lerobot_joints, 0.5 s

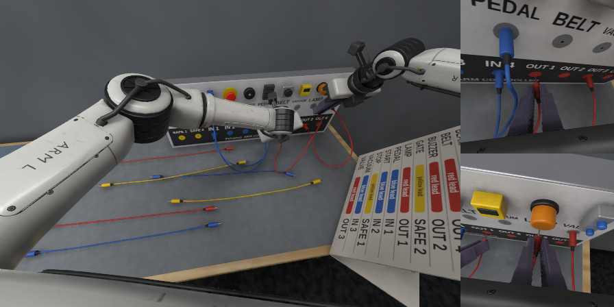R joints 102 43 -108 78 -92 52 -156, 681 -261 159, 52 13 -84, 24 -97 0, 12. L joints 90 -10 -115 59 -122 48 -65, 649 -133 62, 66 -19 -73, 22 -88 43, 11. Torso joints 382. Base. Head 6 50. Camera 147 8 507, 65 7 -76, 10 -99 0
{"right_j1.pos": 102.0, "right_j2.pos": 43.5, "right_j3.pos": -107.6, "right_j4.pos": 78.1, "right_j5.pos": -92.0, "right_j6.pos": 52.1, "right_j7.pos": -156.4, "right_grip.pos": 9, "left_j1.pos": 89.6, "left_j2.pos": -10.2, "left_j3.pos": -114.8, "left_j4.pos": 59.2, "left_j5.pos": -122.5, "left_j6.pos": 48.0, "left_j7.pos": -65.3, "left_grip.pos": 9, "t1.pos": 381.8, "forward.pos": 0.0, "left.pos": 0.0, "turn_left.pos": 0.0, "pan.pos": 5.8, "tilt.pos": 49.5}

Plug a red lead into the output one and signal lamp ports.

{"right_j1.pos": 101.0, "right_j2.pos": 41.1, "right_j3.pos": -106.8, "right_j4.pos": 73.9, "right_j5.pos": -90.7, "right_j6.pos": 52.1, "right_j7.pos": -158.6, "right_grip.pos": 0, "left_j1.pos": 88.7, "left_j2.pos": -10.8, "left_j3.pos": -114.4, "left_j4.pos": 55.2, "left_j5.pos": -120.6, "left_j6.pos": 46.4, "left_j7.pos": -69.1, "left_grip.pos": 0, "t1.pos": 381.8, "forward.pos": 0.0, "left.pos": 0.0, "turn_left.pos": 0.0, "pan.pos": 5.8, "tilt.pos": 49.5}
